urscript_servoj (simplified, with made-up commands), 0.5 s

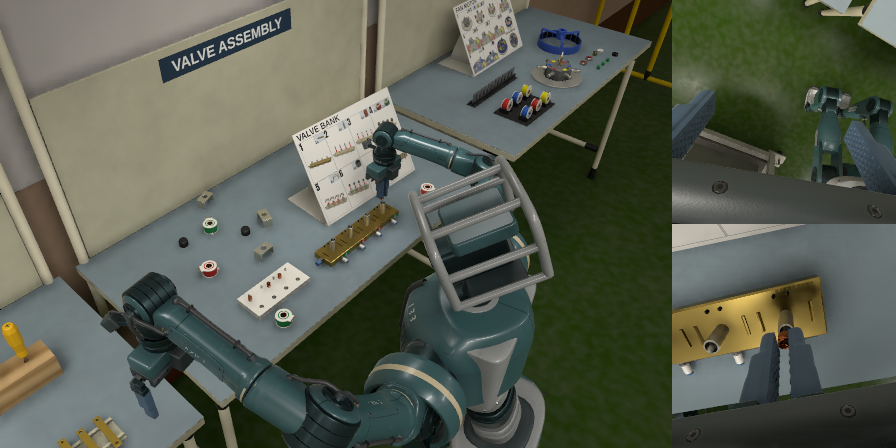R joints 85 74 -78 79 88 -97 18, 451 -516 916, 0 0 -100, -23 -97 0, 10. L joints -9 136 19 79 134 -103 6, 395 427 1188, 0 0 -100, 0 -100 0, 110. Torso joints 322. Base. Camera -115 796 2039, 36 -66 -66, -88 -48 0
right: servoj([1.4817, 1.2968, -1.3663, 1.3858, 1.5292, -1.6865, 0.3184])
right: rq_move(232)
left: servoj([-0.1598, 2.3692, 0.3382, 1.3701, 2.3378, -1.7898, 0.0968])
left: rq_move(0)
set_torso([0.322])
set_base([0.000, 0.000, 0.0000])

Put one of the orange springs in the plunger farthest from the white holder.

right: servoj([1.4617, 1.3107, -1.3699, 1.4009, 1.5313, -1.6635, 0.3195])
right: rq_move(239)
set_base([0.000, 0.000, -0.0001])
